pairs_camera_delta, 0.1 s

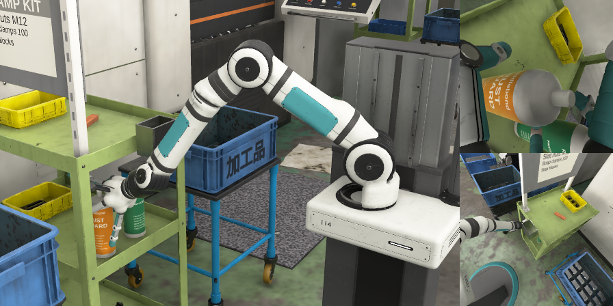R -375 148 1819, -70 34 63, 52 -37 77, 102, tips 0 -59 147, 112 -37 129, 34 48 147, -35 48 147, -113 -37 129. Camera 1523, 0 -93 -37

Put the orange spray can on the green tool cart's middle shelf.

position x=+12 y=-4 z=-11 rotation rx=+0.1 ry=-0.6 rz=+0.8 grip=+1 thumb thumb_x=+0 thumb_y=+0 thumb_z=+0 index index_x=+0 index_y=+0 index_z=+0 middle middle_x=+0 middle_y=+1 middle_z=+0 ring ring_x=+0 ring_y=+0 ring_z=+0 little little_x=+0 little_y=+0 little_z=+0
